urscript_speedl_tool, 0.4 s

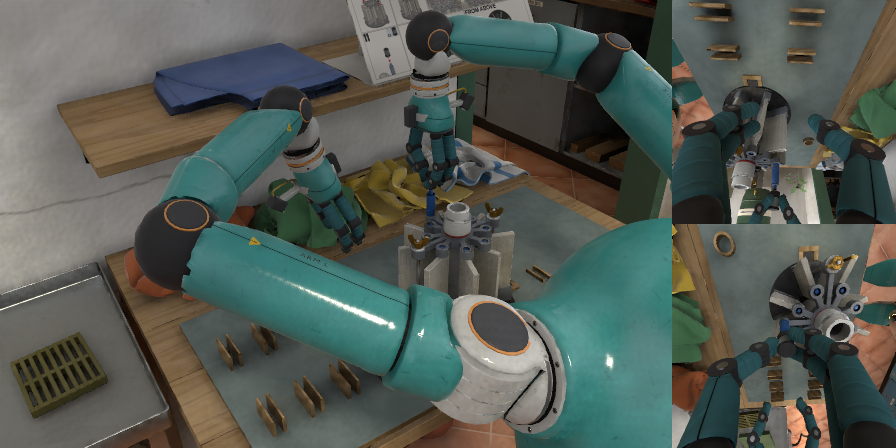R 127 501 936, 1 100 -2, 51 -3 -86, 6, tips 0 -13 145, 12 12 147, -12 10 147. L -30 546 852, 26 95 16, -50 -1 86, 53, tips 0 36 145, 12 -35 147, -12 -35 147. Base. Camera 753, -3 53 85, 100 6 0

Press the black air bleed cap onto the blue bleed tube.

speedl(in_tool([0.003, -0.001, 0.010, -0.05, 0.00, 0.00]), a=5) # right
rq_move(255) # right
set_thumb([0.000, 0.000, 0.000]) # right
set_index([0.000, 0.000, 0.000]) # right
set_middle([0.000, -0.001, -0.002]) # right
speedl(in_tool([0.000, 0.000, 0.000, 0.00, 0.00, 0.00]), a=5) # left
rq_move(147) # left
set_thumb([0.000, 0.000, 0.000]) # left
set_index([0.000, 0.000, 0.000]) # left
set_middle([0.000, 0.000, 0.000]) # left
set_base([0.000, 0.000, 0.000])
